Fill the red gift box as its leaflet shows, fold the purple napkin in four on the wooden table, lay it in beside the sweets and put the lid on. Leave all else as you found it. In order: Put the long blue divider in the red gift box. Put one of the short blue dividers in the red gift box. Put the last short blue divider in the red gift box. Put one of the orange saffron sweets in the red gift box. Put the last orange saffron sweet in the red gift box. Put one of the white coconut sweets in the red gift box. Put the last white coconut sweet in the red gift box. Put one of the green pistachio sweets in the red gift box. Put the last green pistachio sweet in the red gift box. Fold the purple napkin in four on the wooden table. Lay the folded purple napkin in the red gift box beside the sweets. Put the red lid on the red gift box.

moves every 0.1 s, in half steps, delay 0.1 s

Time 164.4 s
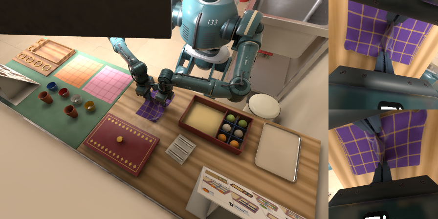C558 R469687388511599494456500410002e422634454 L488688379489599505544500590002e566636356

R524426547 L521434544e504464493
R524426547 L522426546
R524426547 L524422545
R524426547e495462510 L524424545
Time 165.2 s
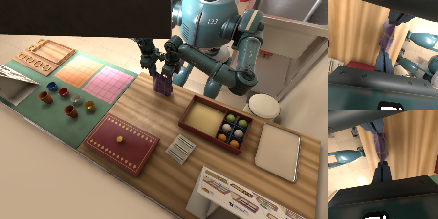C558 R477661403511599494456499410002e419622459 L495662393489599505544501590002e565623355

R474532447 L473532445
R474538447 L473538445
R472542448 L474546447
R471550444 L471550444
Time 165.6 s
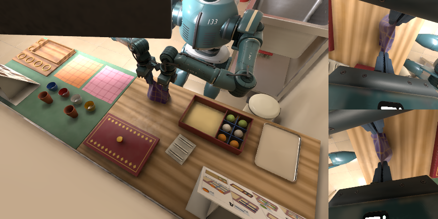C558 R471668392511599495456500410002e421626455 L489670382489599505544500590002e565627355

R471554444 L471554444
R471554444 L471554444
R471552446 L473556443
R471552444 L471554444
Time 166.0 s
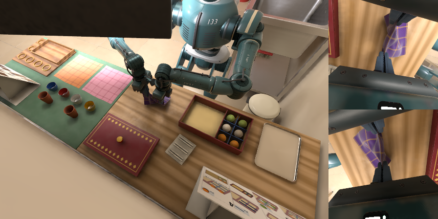C558 R465680380511599495456500410002e424631449 L483681370489599506544500590002e563632357

R471554444e520516469 L473554443500500500500
R471552446e521512467 L474552447
R476544455 L477544457
R482532468500500500517 L481532466498500501518
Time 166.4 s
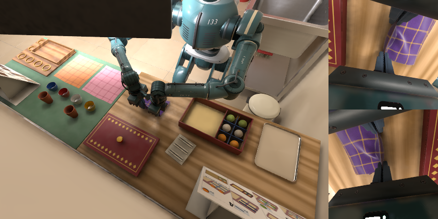C558 R459691369511599495457500410002e429634443 L478692359489599506544499590002e558637360

R487514479 L489516476
R494502485 L494504487
R494496485 L492496486
R490492480498500501540 L488490481500500500530
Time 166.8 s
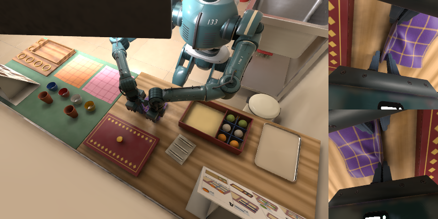C558 R457692365511599495457501410002e431635440 L476694355489599505544500590020e556637361

R489484476498500501540 L487482479
R489474478500500500538 L490474480
R494464487 L494466487
R497462497 L497462497e497474497
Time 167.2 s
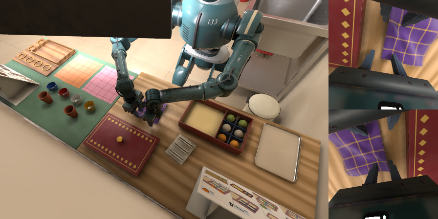C558 R455687360511599495457500410039e433632437 L474689351489599505544500590050e553634362

R500474500 L500474500
hold
hold
L500500500
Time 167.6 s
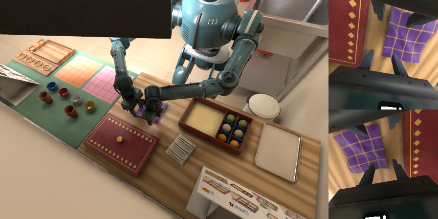C558 R455684360511599495457500410050e433631437 L474686351489599505544500590050e553631362

hold
R500500500
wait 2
R496496516 L489504512499498496500
R491494534501500502500 L478510523496496493500
R483490561501500504500 L470512532495496491500
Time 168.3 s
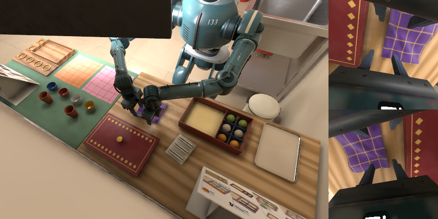C558 R454683364511599495457500410050e431631440 L471687353492600504543500590050e550631364

R479484583501500504500 L468512533495498489500
R475480604503500503500e450486590 L470512532495498489500
R470478617504500505500e454482597 L475510528495498491500
R470476622504500505500e461484606 L488506514496498495500
